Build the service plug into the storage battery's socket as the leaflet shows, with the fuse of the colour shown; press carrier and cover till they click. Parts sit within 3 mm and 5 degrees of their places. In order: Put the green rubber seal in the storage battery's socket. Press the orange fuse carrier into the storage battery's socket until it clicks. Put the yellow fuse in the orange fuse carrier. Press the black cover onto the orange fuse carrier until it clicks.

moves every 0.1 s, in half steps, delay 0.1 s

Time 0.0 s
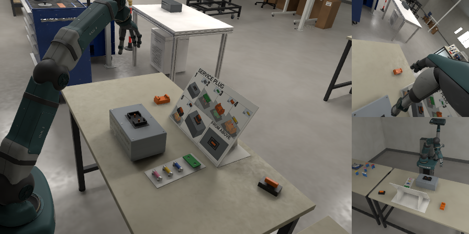C533 R461606543500600500545500590096t515488623i521606624m504606625e417597446

hold
Rm500498500
Ri498500500m500481499
Ri496500500m500456485
Ri495500500m501444462
Rm502458456
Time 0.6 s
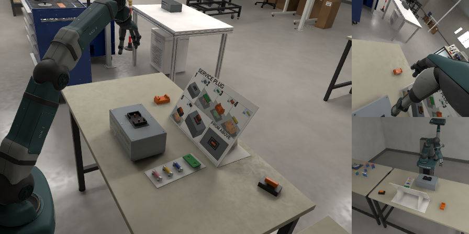C533 R461606543500600500545500590087t515488623i519605624m504574618e417597446

Ri498500500m502481468
hold
Rm501498493
Rm500500495
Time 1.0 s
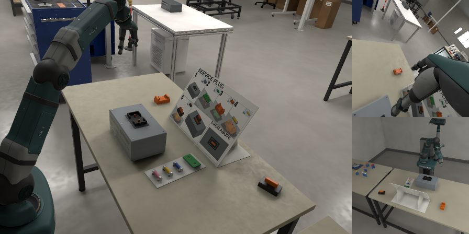C533 R461606543500600500545500590072t515488623i516605624m506544578e417597446

R500496500m500500496
R500486500e500486500
R500472500e499468498
R500456500e500460500
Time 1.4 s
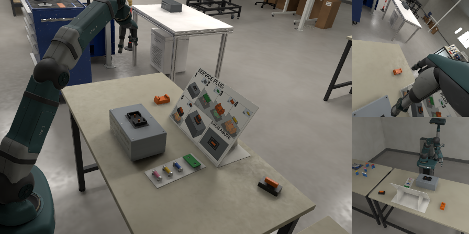C533 R461603543500600500545500590072t515488623i516605624m506544574e417594446

R500448500e503462507
R500448500e504464509
R500454500e502462506
R502458499e500458500
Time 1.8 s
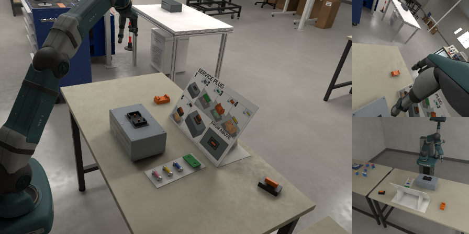C533 R461592543500600500545500590072t515488623i516605624m506544574e418586447

R502460499e499456498
R500456500e500458500
R500456500e500458500
R500458500e499456498
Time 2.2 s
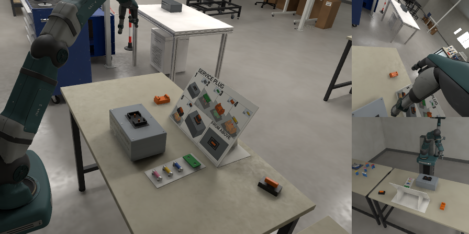C533 R461583543500600500545500590072t515488623i516605624m506544574e418577447

R500458500e499456498
R499460498e498454496
R500468500e495450489
R500482500e495462489
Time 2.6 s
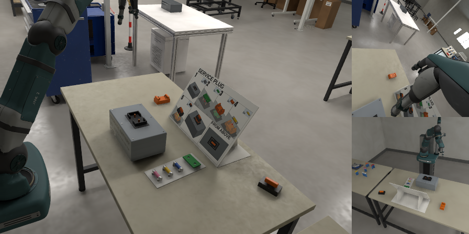C533 R461574543500600500545500590072t515488623i516605624m506544574e418567446

Re498484494
hold
hold
hold
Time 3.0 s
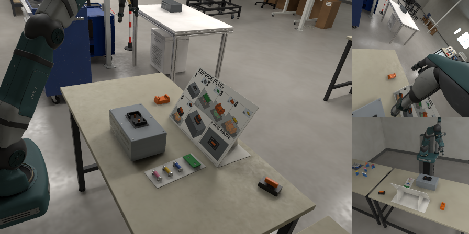C533 R461574543500600500545500590072t515488623i516605624m506544574e417565446

hold
B500500494
B500500483
B500500470
R503500497 B500500459
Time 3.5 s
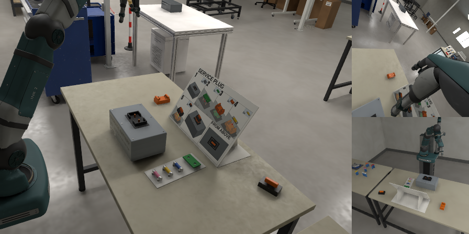C533 R466574541500600500547500588072t515488623i516605624m506544574e420565444

R503500497 B500500448
B500500439
R502498499 B500500432
B500500427
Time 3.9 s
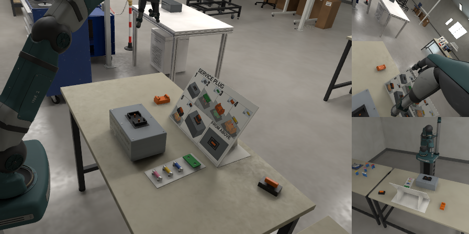C533 R488574525500600500561500579072t515488623i516605624m506544574e428565437

R502500499 B500500424
B500500422
B500500421
B500500424
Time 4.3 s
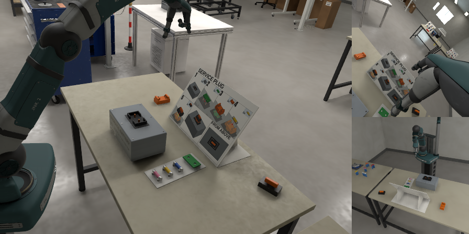C533 R516574498500600500577500563072t515488623i516605624m506544574e436565425

B500500428
B500500434
B500500442
B500500452
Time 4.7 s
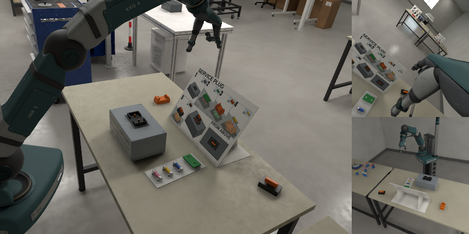C533 R534574468500600500589500546072t515488623i516605624m506544574e442565414

R498498501 B500500462
B500500473
R498500501 B500500486
R499500503
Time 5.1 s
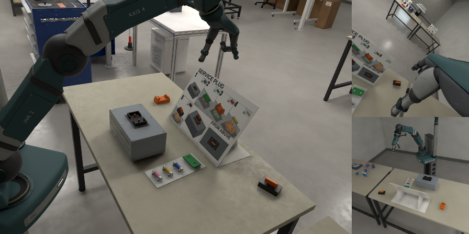C533 R541574452500600500593500536072t515488623i516605624m506544574e443565409

hold
hold
hold
R501528506500498500500t500505501i499495501
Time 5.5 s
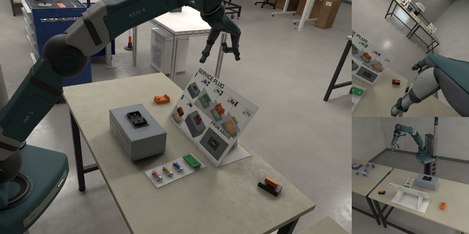C533 R541574452500600500593500536072t515488623i516605624m506544574e443565409

R500560515500496500500t500512501i499489501
R498584520499494498500t500512501i500488501
R496598521499494498500t500513500i500487500
R493604525500494500500t500512500i500487500
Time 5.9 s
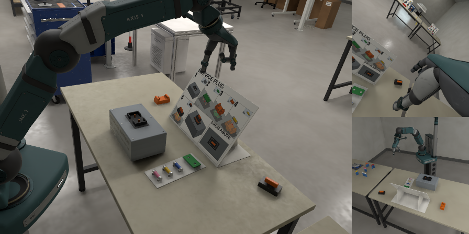C533 R541588455500600500592500539054t515499624i515594625m506544574e436560407

R493604525500494500500t500505500i500498500
R493604525499494498500t500511500i500489500m500500499
R495604524497494499500t500505500i500496500m499500500
R496602526497494499500t500510500i501489500m500500499
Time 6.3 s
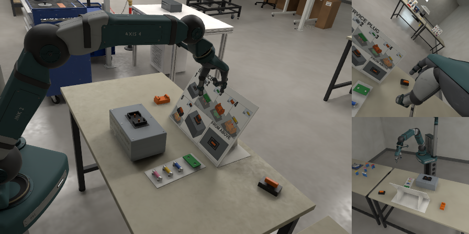C533 R540608460501600499590500543042t515508624i515586625m506544574e434559408

R497602528499494498500t501523496i502477496m500500497
R497602528499494498500t500499500i500502500m500500501
R497600528498494501500
R497602528498494501500m500500502
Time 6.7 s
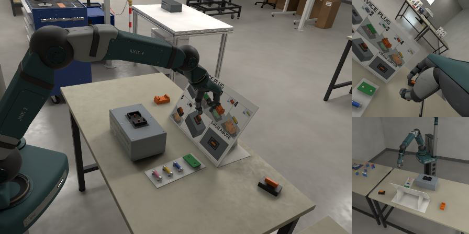C533 R539629465501600498588500547015t516525623i516567624m506543572e437561410

R496602526499494498500
R496600526499494498500i500501500
R497600528499494498500
R497602528499494498500
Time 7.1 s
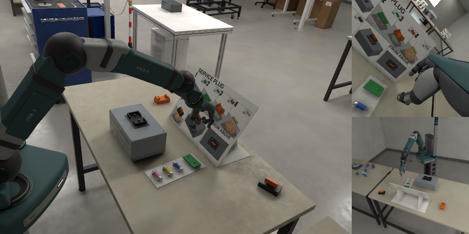C533 R538654471501600497586500552035t515512624i515581625m506543574e444568417

R495602524499494498500
R492598523499494498500
R492592523499494498500
R495574519
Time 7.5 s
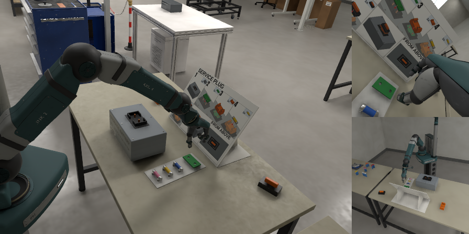C533 R537676477502600496583500556035t515512624i515581625m506543574e451576423

R499554513500498500500
R499528507500498500500
hold
hold
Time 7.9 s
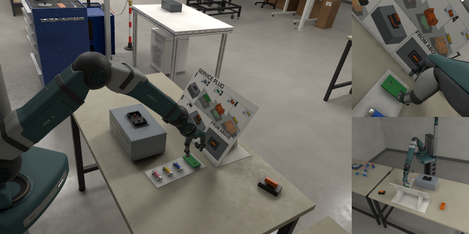C533 R537686479503600496582500557035t515512624i515581625m506543574e453580425

hold
R498518501
R496534500
R497542499
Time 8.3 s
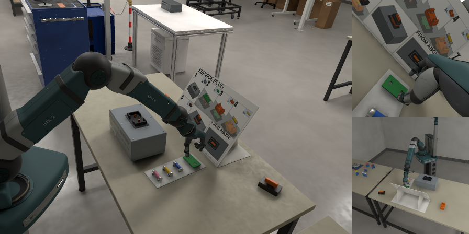C533 R537688479503600496582500557035t515512624i515581625m506543574e454582426

R497542499
R499534498
R499524498
R499512498
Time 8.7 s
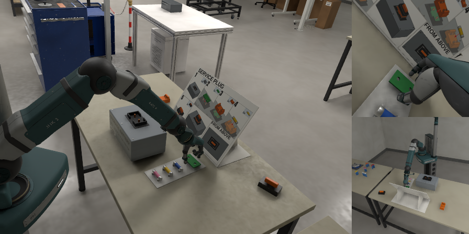C533 R536695479502600496582500557035t515512624i515581625m506543574e456585427

hold
R500500500
hold
Rt500506500i500495500
R501498502
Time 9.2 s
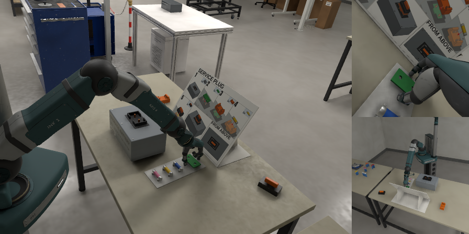C533 R536697479503600496582500557034t515513624i515580625m506543574e457586427

R502498504i500495500
Rt500504500i500495500
Rt500504500i500495500
Ri500495500
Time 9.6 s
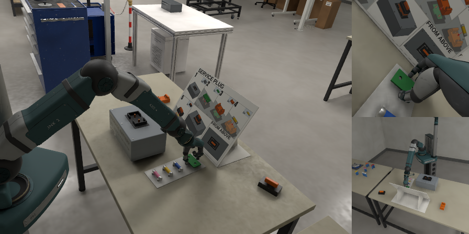C533 R536697479503600496582500557026t515518624i515575625m506543574e457586427

Rt500504500i500495500
Rt500501500i500499500
R500496500t500505499i500495499m500500498
R500482500m500500497
R500464500t500506499i500494499m500500497
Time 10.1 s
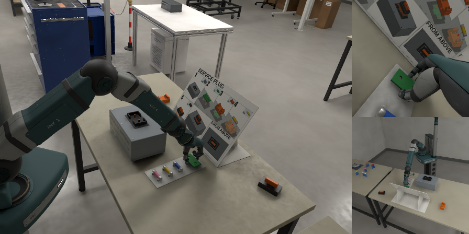C533 R536695480503600496582500557022t515520624i515572625m506543573e457585427

R507442501502502499500m500500497
R517426504503506501500m500500497
R529408507505510502500m500500497
R539398509506512504500
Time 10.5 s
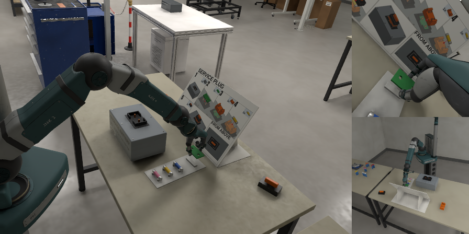C533 R540680481502600498584499554022t515521624i515572625m506544569e453580424

R543400510506512504500m500501498
R543406510506512504500
R537424506506512504500
R528444503505510502500
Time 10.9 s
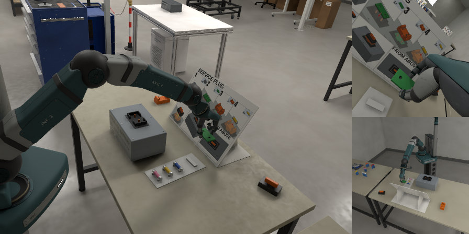C533 R548661483499600503589500546023t515521624i515572625m506544567e453578423

R513470501
R504490500
hold
hold
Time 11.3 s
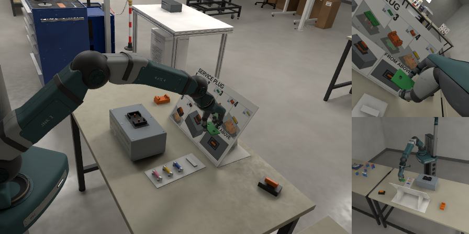C533 R550657483499600504590499544023t515521624i515572625m506544567e453579423

R498500501
B493500501
B482500504
B469500507
B458500511
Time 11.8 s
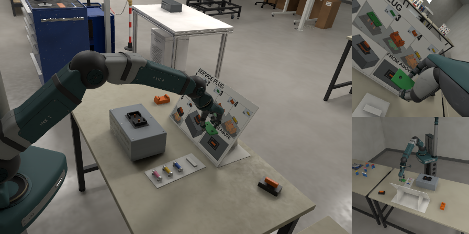C533 R545657485498600504589499545023t515521624i515572625m506544567e446579425

B449499513
B442499515
B437499515
B435499515
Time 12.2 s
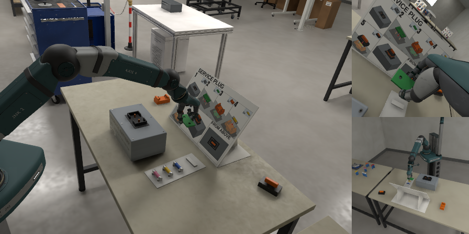C533 R523657495498600504588499548023t515521624i515572625m506544567e428579431

B437499516
B441499514
B447499513
B456500510
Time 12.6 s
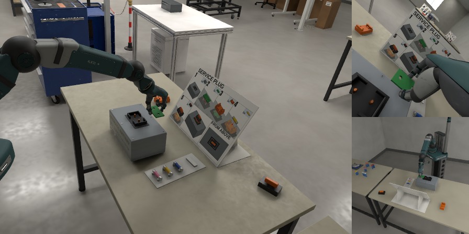C533 R491657507498600504585499552023t515521624i515572625m506544567e400579438

B467500507
B480500505
hold
hold
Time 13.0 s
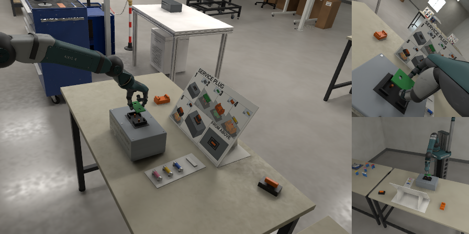C533 R474657513499600504584499554023t515521624i515572625m506544567e384579442

hold
hold
R497502499
R500518496503502501500
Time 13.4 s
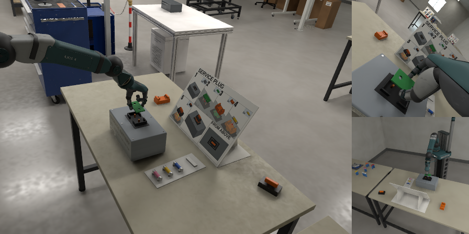C533 R474657513498600504584499554023t515521624i515572625m506544567e385579442

R501534493503504501500
R501536493503504501500
R501530493503504501500
R502518495
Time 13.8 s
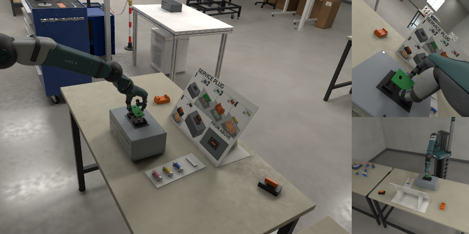C533 R474663512498600506585499552023t515521624i515572625m506544567e386580442

hold
R499500498
hold
hold
R502500499t499506499i501494499m500500499
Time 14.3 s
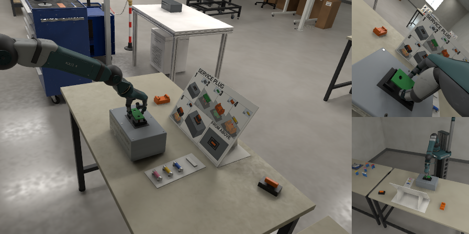C533 R474665511498600506586499551023t515521624i515572625m506544567e386580442

R504502498
R504506498
R502508499
R500514500
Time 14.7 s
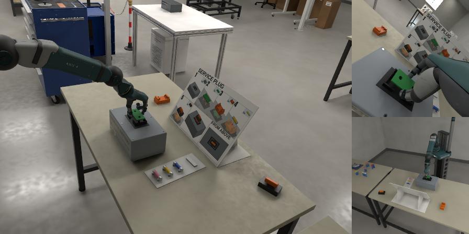C533 R475666511498600506586499551022t514521624i515572625m506544566e387581442

R500518500
R500514500
hold
R499500498
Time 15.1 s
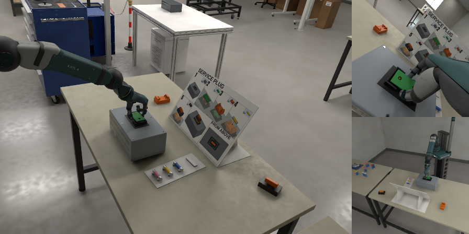C533 R475668511498600506586499551022t514521624i515572625m506544566e387582443

hold
hold
hold
R497498499
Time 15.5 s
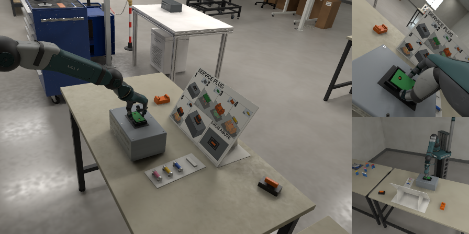C533 R475668511498600506586499551022t514521624i515572625m506544566e387582443

R497500499
R498502501t502505499
R500502500
hold
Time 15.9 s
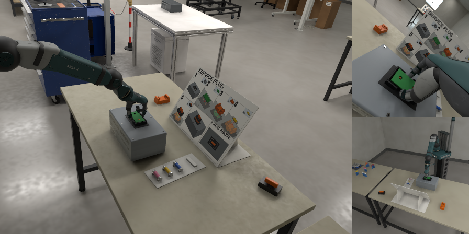C533 R475669511498600506586499551022t515521624i515572625m506544566e387581443

hold
R500504500
R500510500
hold
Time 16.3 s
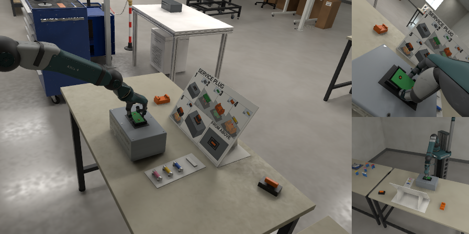C533 R475669511498600506586499551023t516521624i515572625m506544566e387582443

hold
Rt499506499
hold
Rt500504500i501496500
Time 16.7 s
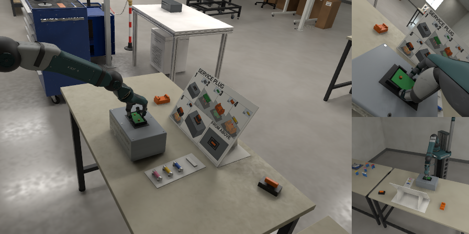C533 R475670511498600506586499551022t515521624i515572625m506544566e387582443

Rt500501500i500499500
Rt501499500i500501500
R499498498t501497500i500503500
R499492498t501495500i500505500
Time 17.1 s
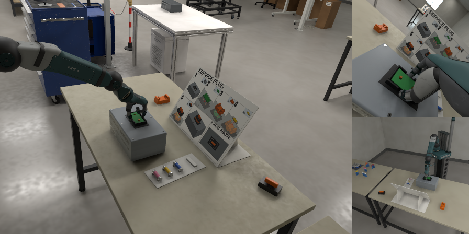C533 R475670511498600506586499551025t515519624i515573626m506544566e387582443

R500474500t500484500i500517500m500499504
R500460500t500474500i500526500m500499505
R500468500i500520500m500500506
R499488498500500500500i500512498m500500504
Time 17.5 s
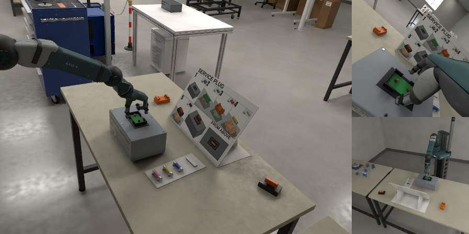C533 R475664511498600506586499551060t516496625i515598626m506544571e386580442

Rm500500503
hold
Rm500500501 B500500501
Ri500504499m500500501 B500500509
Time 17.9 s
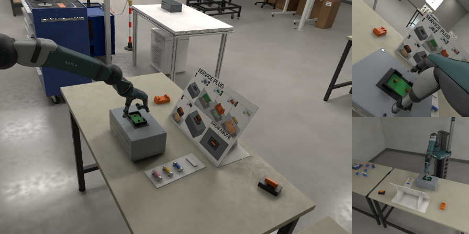C533 R475664511498600506586499551064t516492624i515597626m506543574e386580442

B500500525
R497500503 B500500542
B500500556
R498500501 B500500564
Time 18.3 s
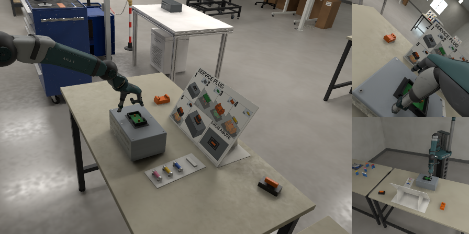C533 R462664528497600506580499560066t516492624i515601625m506543574e381580449

B500500568
B500500566
B500500559
B500500547
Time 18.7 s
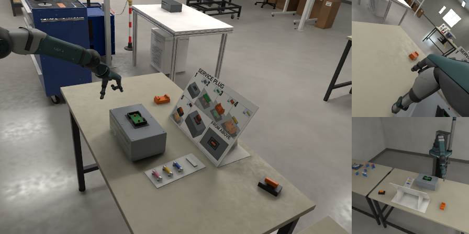C533 R435664553496600505567499575066t516492624i515601625m506543574e372580461

B500500532
R502500499 B500500514
R504500498 B505500502
B515500499
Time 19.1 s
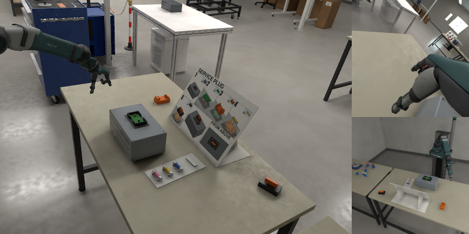C533 R427664560496600505562499578066t516492624i515601625m506543574e369580464

B527500499
B538500499
B547500499
B555500499
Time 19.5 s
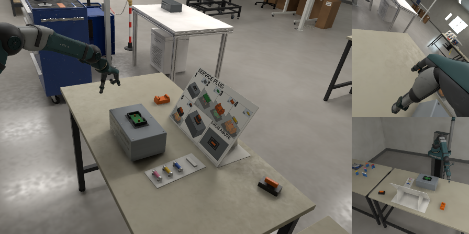C533 R442664563496600505562499578066t516492624i515601625m506543574e384580468

B561500499
B565500499
B567500500
B566500500
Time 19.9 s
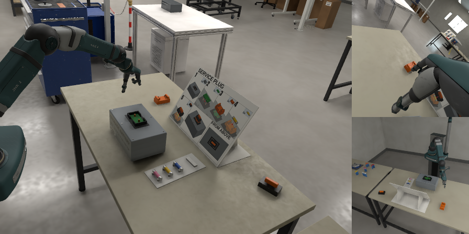C533 R469664570496600505562499578066t516492624i515601625m506543574e410580474

B563500500
B558500499
B551500499
B542500500
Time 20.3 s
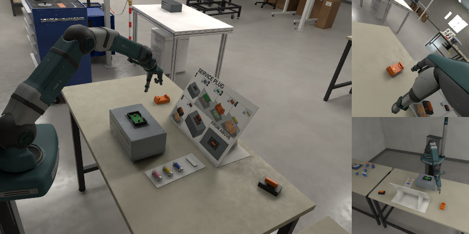C533 R494664576496600505562499578066t516492624i515601625m506543574e435580480

B532500500
B521500500
B510500500
hold
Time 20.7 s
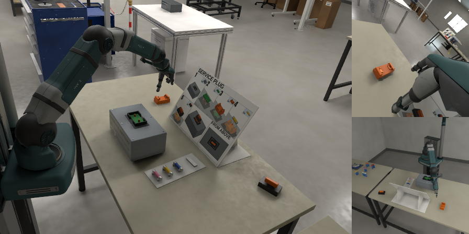C533 R504664578496600505562499578066t516492624i515601625m506543574e444580482

hold
hold
hold
hold
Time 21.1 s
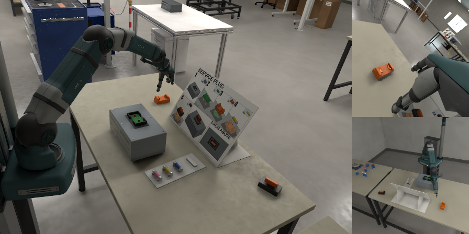C533 R503664578496600505562499578066t516492624i515601625m506543574e444580482

hold
R500512515506508504500
R498526531511516511500
R497538545514520513500
